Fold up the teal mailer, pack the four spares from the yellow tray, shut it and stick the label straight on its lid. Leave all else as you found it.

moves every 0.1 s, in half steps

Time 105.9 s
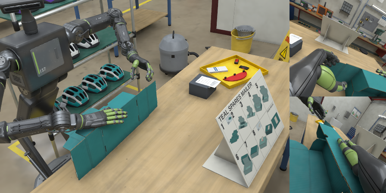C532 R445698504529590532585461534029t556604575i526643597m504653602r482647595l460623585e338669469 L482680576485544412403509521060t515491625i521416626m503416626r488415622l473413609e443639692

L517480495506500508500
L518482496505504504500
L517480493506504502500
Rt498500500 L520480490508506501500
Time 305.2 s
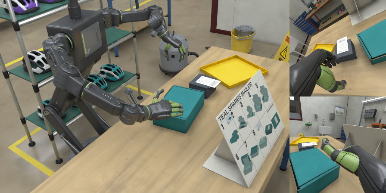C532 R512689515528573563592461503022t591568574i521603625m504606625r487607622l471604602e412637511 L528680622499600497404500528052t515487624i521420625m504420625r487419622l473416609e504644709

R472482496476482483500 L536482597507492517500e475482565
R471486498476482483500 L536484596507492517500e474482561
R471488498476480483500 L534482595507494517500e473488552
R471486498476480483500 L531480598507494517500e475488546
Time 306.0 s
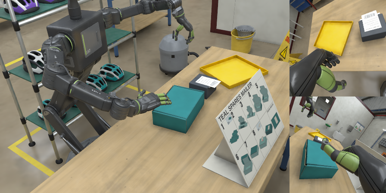C532 R499683513534585541571449549022t591568574i521603625m504606625r487607622l471604602e402634507 L544672667470595504406470515052t515487624i521420625m504420625r487419622l473416609e492638730

R475488500479484486500 L504496514
R485492499490490492500 L498498499500500500500
hold
R497498501500500500500
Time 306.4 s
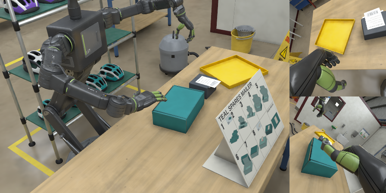C532 R496682512536586536563449559022t591568574i521603625m504606625r487607622l471604602e400633507 L544671669470595504406469515052t515487624i521420625m504420625r487419622l473416609e492638731

hold
R497498501
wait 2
L498498499
R498498499
hold
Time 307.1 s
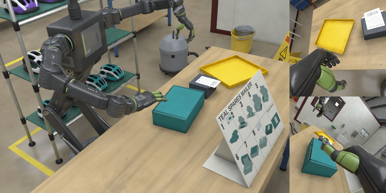C532 R496682512536586535563449559022t591568574i521603625m504606625r487607622l471604602e400633507 L544672669470595504406469515052t515487624i521420625m504420625r487419622l473416609e492638730

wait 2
Lt500502501i500497501m500499501
Lt500508501i501490501m500494501r500509497l500503500
Lt500517500i502485501m501485501r501525485l503522497
Lt500521499i503480499m502479500r502539463l506542479
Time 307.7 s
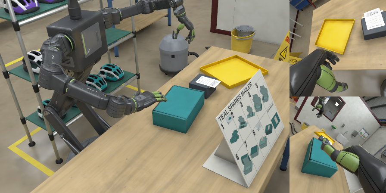C532 R496682512536586535563449559022t591568574i521604625m504606625r487607622l471604602e400633507 L544672669470595504406469515074t515498625i522407626m505410626r488436613l474430608e492638730

Lt500518498i502487499m502480499r502531452l506540461
Li501490498r501514462l502523458
Lr501503480l501505471
Ll500499487
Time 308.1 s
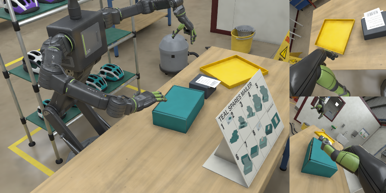C532 R496682512536586535563449559022t591568574i521604625m504606625r487607622l471604602e400633507 L544672669470595504406469515096t515512623i524395624m506394625r489459569l478462565e492638730

Lr500500498
Lr500500498l501500498 B501500495
Ll501500499 B505501483
B509503468
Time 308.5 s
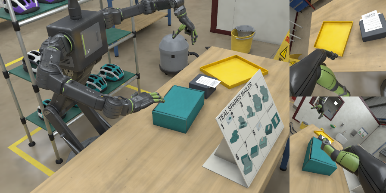C532 R493681508538586534565449556022t591568574i521604625m504606625r487607622l471604602e398633506 L546671664470595505406470518096t515512623i524395624m506394625r490460566l479461560e495638728

B512504454
B515504444
B518504436
B519505431
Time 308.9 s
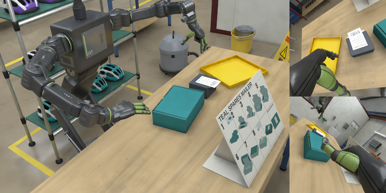C532 R476682491543586527574450544022t591568574i521604625m504606625r487607622l471604602e383633507 L556672634471595510411469535096t515512623i524395624m506394625r490460566l479461560e515638709

B519505430
B518505433
B517504439
B515504447
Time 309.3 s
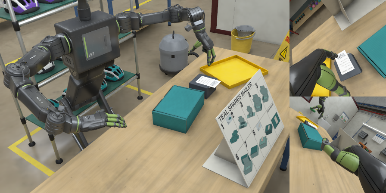C532 R455682478547586519581449530022t591568574i521604625m504606625r487607622l471604602e364633510 L560672604473595516419469550096t515512623i524395624m506394625r490460566l479461560e535638681

B511503460
B507502474
B503501489
hold
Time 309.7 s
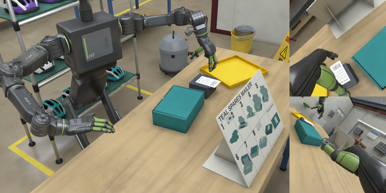C532 R445682472549586515583449523022t591568574i521604625m504606625r487607622l471604602e356633513 L560672589475595518423469557096t515512623i524395624m506394625r490460566l479461560e542638668

hold
hold
hold
hold
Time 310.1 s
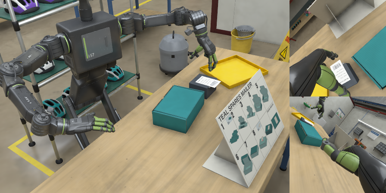C532 R445682473548586515583449523022t591568574i521604625m504606625r487607622l471604602e357633513 L560672590475595518423469557096t515512623i524395624m506394625r490460566l479461560e542638669

hold
hold
hold
L535524510506500506500t500490501i500511501m500512500
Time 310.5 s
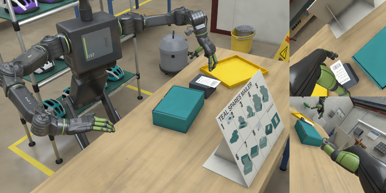C532 R445682473548586515583449523022t591568574i521604625m504606625r487607622l471604602e357633513 L561672590475595518424469557096t515512623i524395624m506394625r490460566l479461560e542638669

R499498502 L573552515510500514500t500488501i500512501m500513500
L591566519513500517500t500488501i500512500m500513500
L588568521514500515500t500488500i500510499m500512500
L564566512514500515500t500487500i500511500m500512500
